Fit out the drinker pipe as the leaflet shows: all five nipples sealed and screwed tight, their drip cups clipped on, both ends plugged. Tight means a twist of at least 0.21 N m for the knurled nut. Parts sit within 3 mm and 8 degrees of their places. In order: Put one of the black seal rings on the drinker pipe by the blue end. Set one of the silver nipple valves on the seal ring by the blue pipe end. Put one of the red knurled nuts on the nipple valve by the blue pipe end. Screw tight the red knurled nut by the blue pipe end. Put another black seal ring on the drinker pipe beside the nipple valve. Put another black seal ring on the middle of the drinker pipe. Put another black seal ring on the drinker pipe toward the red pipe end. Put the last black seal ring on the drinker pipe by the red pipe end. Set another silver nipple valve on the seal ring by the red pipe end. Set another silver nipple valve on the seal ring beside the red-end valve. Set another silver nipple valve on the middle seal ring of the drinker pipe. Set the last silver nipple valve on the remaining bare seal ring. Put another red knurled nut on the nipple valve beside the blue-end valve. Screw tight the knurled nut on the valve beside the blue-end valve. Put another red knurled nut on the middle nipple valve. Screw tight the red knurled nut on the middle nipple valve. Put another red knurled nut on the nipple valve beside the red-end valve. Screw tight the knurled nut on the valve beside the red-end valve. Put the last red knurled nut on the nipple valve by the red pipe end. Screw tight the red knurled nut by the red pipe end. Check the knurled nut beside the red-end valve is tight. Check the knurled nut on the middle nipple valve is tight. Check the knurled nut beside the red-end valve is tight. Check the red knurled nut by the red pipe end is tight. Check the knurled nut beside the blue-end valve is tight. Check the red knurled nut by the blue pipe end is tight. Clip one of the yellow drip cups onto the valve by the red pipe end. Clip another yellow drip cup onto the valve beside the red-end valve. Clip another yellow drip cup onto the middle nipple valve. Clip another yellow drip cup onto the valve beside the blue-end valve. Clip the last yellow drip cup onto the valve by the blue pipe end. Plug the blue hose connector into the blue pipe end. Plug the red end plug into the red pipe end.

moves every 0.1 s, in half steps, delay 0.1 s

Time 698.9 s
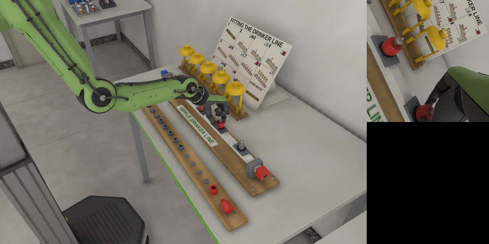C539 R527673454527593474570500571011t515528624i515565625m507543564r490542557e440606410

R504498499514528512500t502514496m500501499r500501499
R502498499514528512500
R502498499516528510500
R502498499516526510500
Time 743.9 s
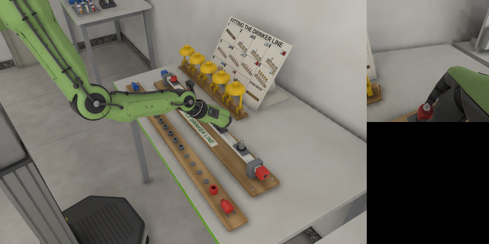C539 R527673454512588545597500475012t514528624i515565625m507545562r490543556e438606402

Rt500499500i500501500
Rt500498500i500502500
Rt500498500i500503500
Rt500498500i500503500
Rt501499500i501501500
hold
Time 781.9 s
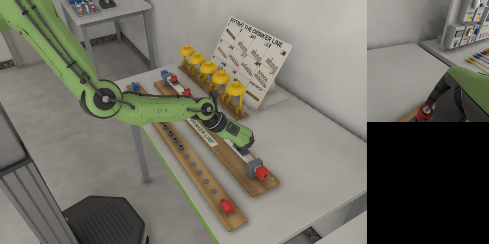C539 R543672425519591536588500452012t515527624i515564625m507545563r490543556e448600394

hold
Rt502507499i501494499
Rt500501500i500500501
Rt500499500i500501500
Rt500498500i500503500
Rt501497499i500503499
Rt501498500
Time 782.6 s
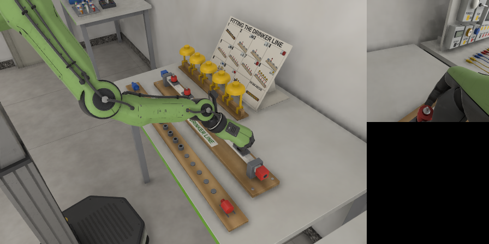C539 R543671426520591536588500452016t514525624i515566625m507545563r490543556e448600394

hold
Ri500502500m500499504r500498504
R501500502495498504500m500498507r500499505
R501500504484494509500i500502501m500498507r500499505
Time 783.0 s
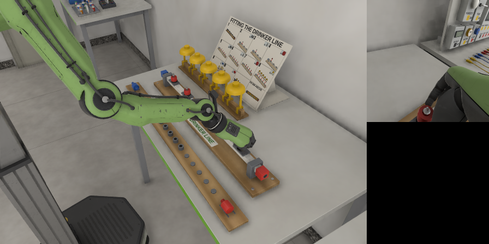C539 R543672425520591536588500452019t515523624i515569625m507545565r490542558e448600394

R502498506476490511500m500500506r500499505
R502498506473484513500m500500505r500499505
R501498504473480513500m500500502
R503498503474478510500m499500502
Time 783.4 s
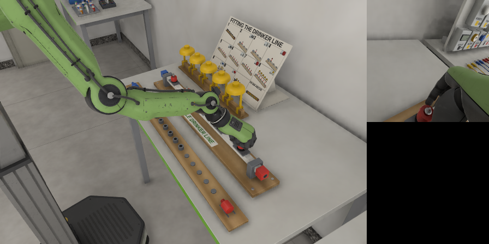C539 R543672426510597522592500460019t515523624i515571626m507543573r490541565e451599397

R503500503476476510500
R501500504475472508500m500500501
R501498504476470505500
R499498504478470505500
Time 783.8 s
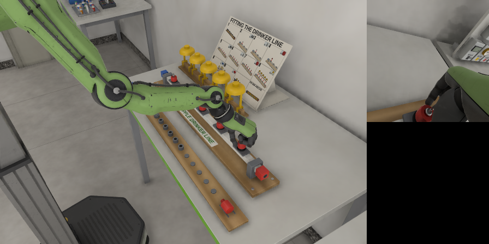C539 R543672426501600505597500477019t515523624i515571626m506543574r490541566e454598401

R499500504480470504500
R499502504482470501500
R499502504482470501500
R497500505481470500500
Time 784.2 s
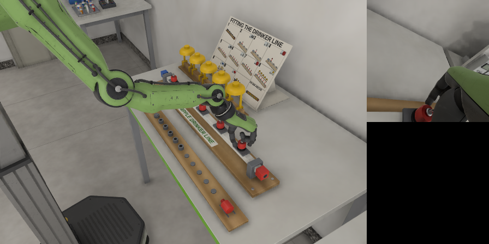C539 R543672426500600491600500499019t515523624i515571626m506543574r490541566e455598403

R497498505482468497500
R497500503482468497500
R497500503482468497500
R499500504482468495500
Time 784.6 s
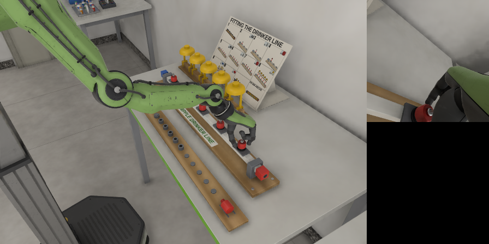C539 R543671426504598478598501521019t515523624i515571626m506543574r490541566e454598403

R497502503484468495500
R497502503484470495500
R496502501483470493500
R496500501484468490500
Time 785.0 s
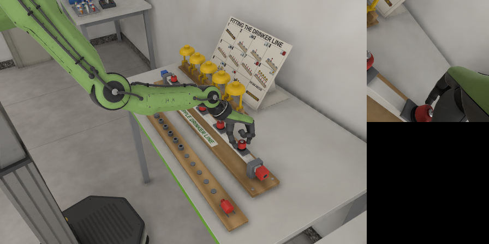C539 R543671426514594468591501542019t515523624i515571626m506543574r490541566e453599402

R494500502484468490500
R496500501484470490500
R497502503484470488500
R497502503486470488500
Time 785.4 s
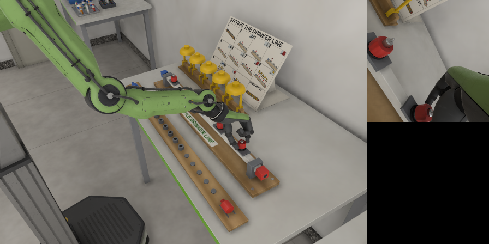C539 R543671426528588463579501561019t515523624i515571626m506543574r490541566e450600400

R494504502486472488500
R496502499488474487500
R496502499491482490500
R498500501496492495500
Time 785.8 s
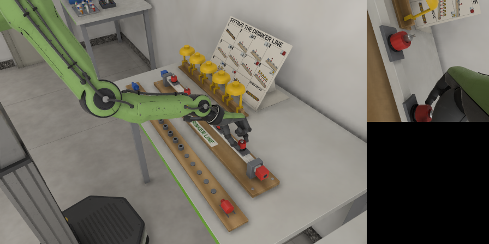C539 R543672426543581461566501575019t515523624i515571626m506543574r490541566e447601398

R501500502499498498500
hold
hold
Rt500505500i500494500
hold
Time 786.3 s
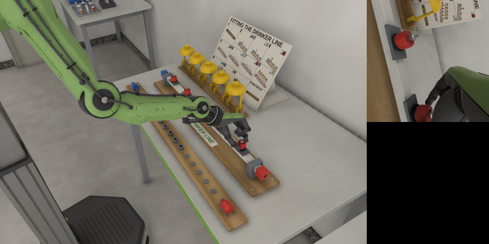C539 R543672426545581462564501577019t515523624i515571626m506543574r490541566e446602397

Rt500505500i500494500
Rt500501499i500498499
Rt501506498i501493498m500500499
Rt501512497i502488496m500500497r500500497
Rt501515497i502485496
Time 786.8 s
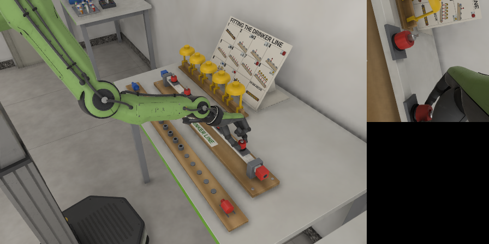C539 R543672426545581462564501577013t515526624i515566625m507543574r490541566e446602397

Rm500500497r500500497
R498498501503504501500m500500497r500500497
R501498502506512506500m500500497
R501498502509518510500t502512497i502487496m500500497r500500497
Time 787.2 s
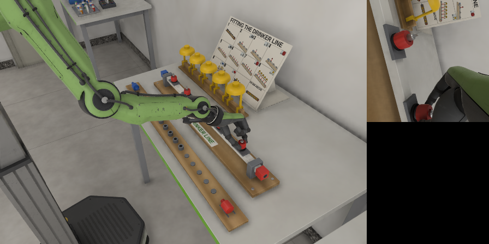C539 R543672426544581462566500575012t515528624i515565625m507544569r490541561e446601397

R503498501510524512500m500500497r500501497
R503498501512526513500t503514496i502486496m500500497
R503498501514528512500m500500497r500501498
R502498499514528510500i502487496m500500497r500501498
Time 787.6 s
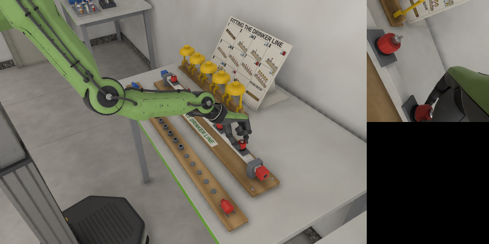C539 R543672426530588462577501563012t514527624i515564625m507544566r490542558e449601400

R502498499514528510500
R502498499513528509500m500501499r500501499
R502498499515528508500
R502498499515528508500
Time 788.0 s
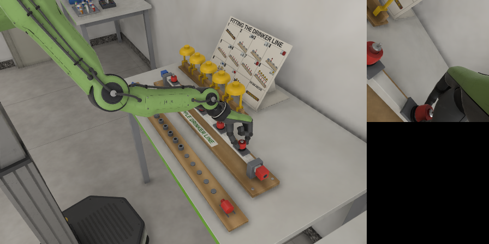C539 R543672426517593467588501547012t514527624i516564625m507544563r490543556e451600402

R503498501514528506500
R502498499514528506500
R502498499516528504500
R502498499516528504500
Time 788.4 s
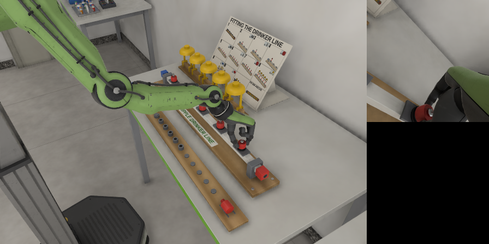C539 R543672426507596474596501529012t513527624i516564625m507544563r490543556e454598403

R502498499516528504500
R502498499516528504500
R502498499517528501500t505515496
R502498499517528501500
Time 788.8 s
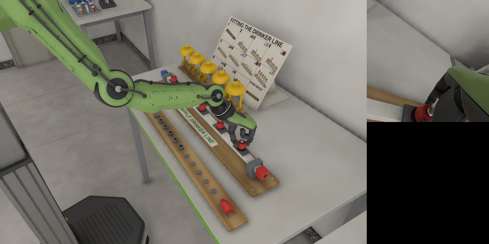C539 R543672426501599485600501509012t513527624i516564625m507544563r490543556e455598404

R500498500516528499500
R500498500518528499500
R500498500518528499500
R501498497518528497500t505512497i501490497
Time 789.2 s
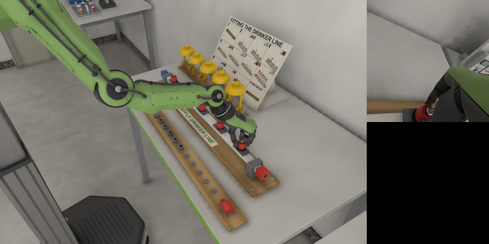C539 R543672426499600497599501489012t514527624i516564625m507545563r490543556e455598403

R501498497520526496500t505514497i501489497
R499498498519524494500t505515496i501488497
R499498498521524494500
R499498498522524491500
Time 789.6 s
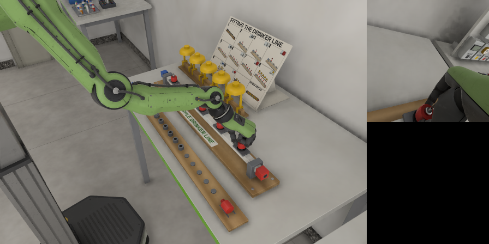C539 R543672426503599510596500472012t515528624i515564625m507544563r490543556e454598401

R499498498522522491500
R499500498522520491500
R499500498524518489500
R499498498524514489500
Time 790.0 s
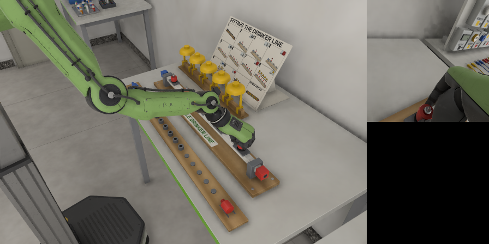C539 R543672426511596525590501457012t515528624i515564625m507544563r490543556e451599398

R499498498521510487500
R499498498516506491500
R500498500
hold
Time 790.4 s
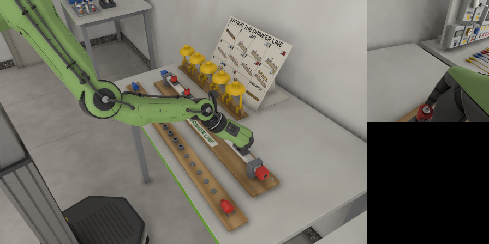C539 R543672425520591536587500452012t515528624i515564625m507544563r490543556e448600394

hold
Rt502507498i501494498
Rt500499500i500499500
Rt500499500i500502500
Rt500498500i500503500
Rt500497500i500504500
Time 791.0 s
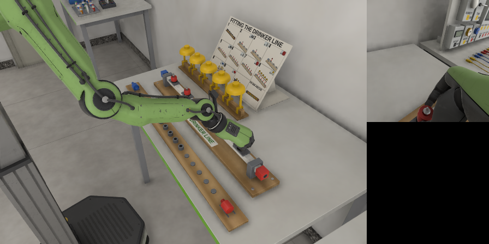C539 R543671426520591537587500452015t515525624i515566626m507545563r490543556e448600394

R498502501500500500500t501496500i500505500m500500502r500499502
Rt500498500m500500506r500498506
Rm500498507r500497507
R500500500494498502500m499499507r500498506
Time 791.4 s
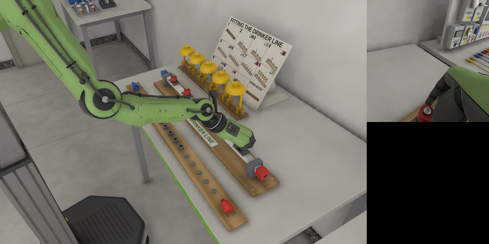C539 R543672426520591537588500452020t515522624i515571625m507544567r490541560e448600394

R501498502484494509500m499500505r500499504
R504498505476488511500m500500502
R504498507473484513500m500500502
R504500505473480513500r500500501
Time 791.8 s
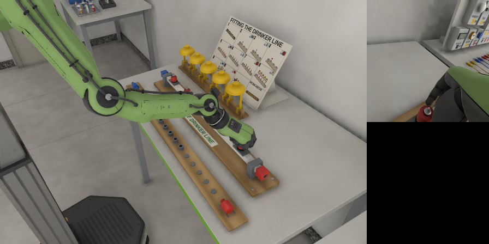C539 R543672426513596527590500457020t515522624i515571626m506543573r490540565e450599396

R503498503474478512500
R501498504476476510500m500501501
R501500504475472508500
R501500504476470505500
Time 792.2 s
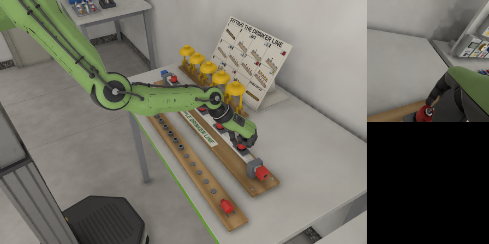C539 R543671426503599510596500472020t515522624i515571626m506543574r490540566e454598401

R501500504478470505500
R501500504480472504500
R499500504482470501500
R497500505481468500500
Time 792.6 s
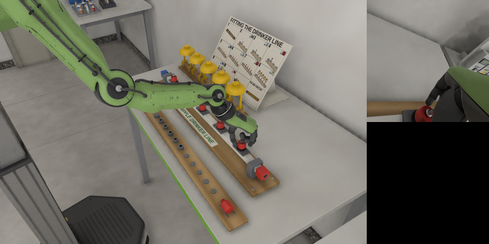C539 R543672426499600494600501493020t515522624i515571626m506544574r490540566e455597403

R497500505481468500500
R499500503481470500500
R499500503482470497500
R497500503482468497500
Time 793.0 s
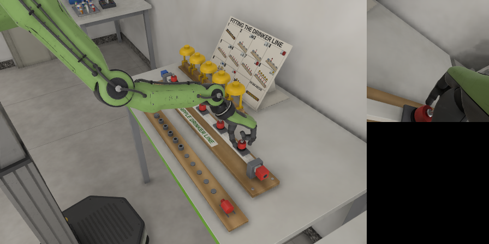C539 R543671426502598481599501515020t515522624i515571626m506544574r490540566e455598404

R497502505484468495500
R497500505484468495500
R497500503483468493500
R494500502483470493500
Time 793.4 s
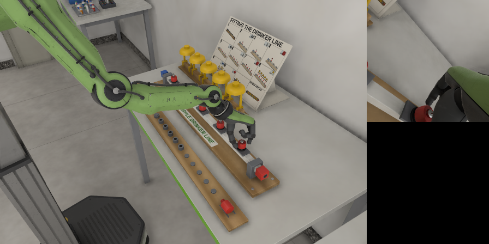C539 R543671426511595471593500537020t515522624i515571626m506544574r490540566e453599403

R494502502483470493500
R497502503484470490500
R496502501484468488500
R494504500484470488500
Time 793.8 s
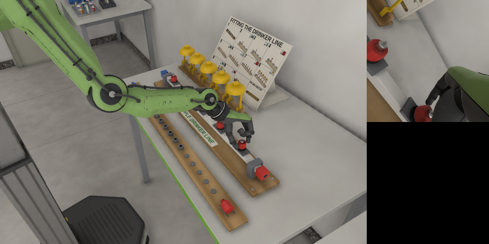C539 R543671426524590464582500557020t515522624i515571626m506544574r490540566e451600401

R494502502486470488500
R494502502488472487500
R496502501488474487500
R497502499491482490500
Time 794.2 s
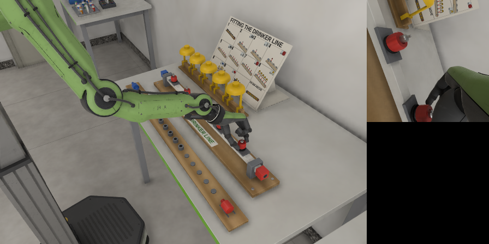C539 R543672426540583462569500572020t515522624i515571626m506544574r490540566e447601398

hold
R498500501499498498500
hold
hold
Rt500505500i500495500
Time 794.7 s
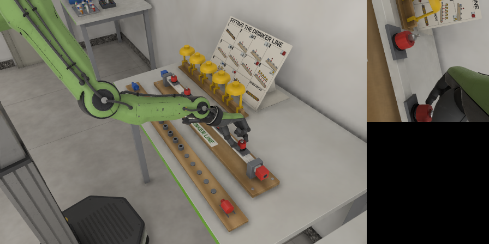C539 R543672426545581462564500577020t515522624i515571626m506544574r490540566e446602397

R500500500
Rt500505500i500494500
Rt500504500i500494500
Rt500504500i500499500
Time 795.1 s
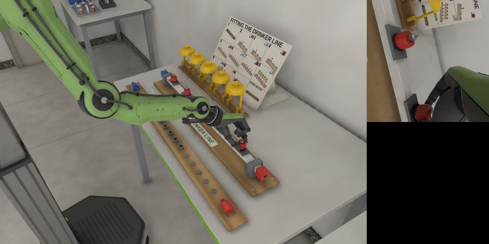C539 R543672426545581462564500577013t515527625i515566626m506544574r490540566e446602397

Rt501505499i501494498m500500499
Rt501510497i502488496m500500497r500500497
Rt501515495i502483495
R500498500501504502500i502484495m500500497r500500497
R501498502506512506500t501515496m500500497r500500497
R503498501509520510500m500500497r500500497
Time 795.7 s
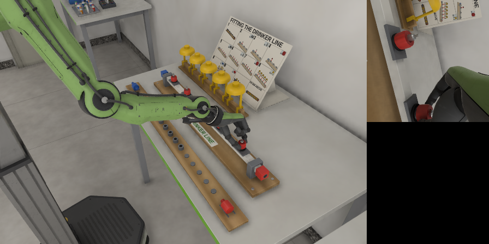C539 R543672426544581461566501575011t515529624i515565625m506544571r490540563e446602397

R504496501512524511500m500500497r500500497
R504496501512526511500
R504496501514526510500m500500497r500501497
R504496499514528510500
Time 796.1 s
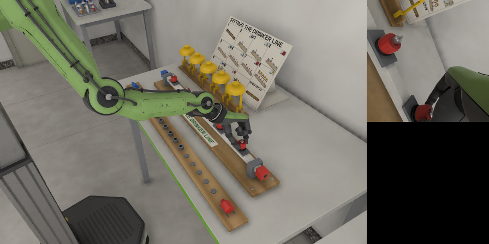C539 R543672426530588462577500563011t515528624i515564625m506544568r490540559e449601399

R504496499514528510500m500500497
R504496499513528509500t502516496m500500497r500501499
R502496499515528508500
R502496499514528506500
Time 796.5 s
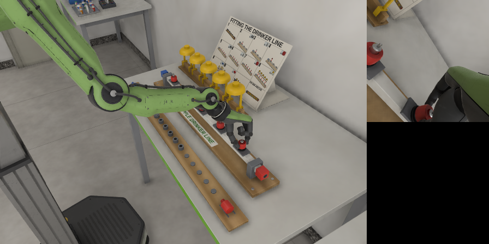C539 R543672426517593467588501547011t514528624i515564625m507544564r490541557e451600402

R502496499514528506500m500501499r500501499
R502496499514528506500
R502496499514528504500
R502496499516528504500
